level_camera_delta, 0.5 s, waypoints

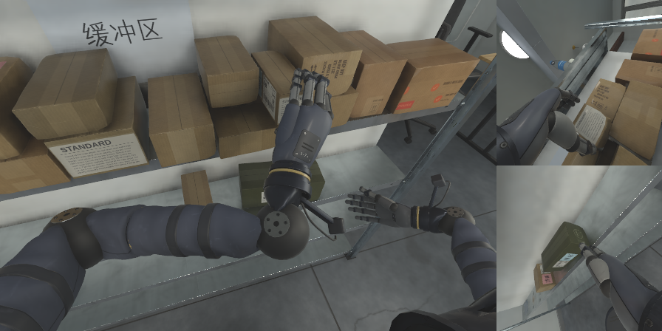R 306 607 377, -99 9 -6, 1 64 77, 29, tips 56 104 74, 27 144 97, 5 153 102, -17 145 97, -40 123 85. L 85 258 366, -12 22 97, -52 82 -25, 88, tips 15 4 124, 21 -98 125, 4 -98 125, -13 -98 122, -28 -99 105. Head -16 48. Camera 1549, 0 74 67, 100 0 0

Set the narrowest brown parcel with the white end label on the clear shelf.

R500500500500500500499t500500500i500500500m500500500r500500500l500499500 L505485505467516557504t500502500i500498500m500499500r500498500l500500500
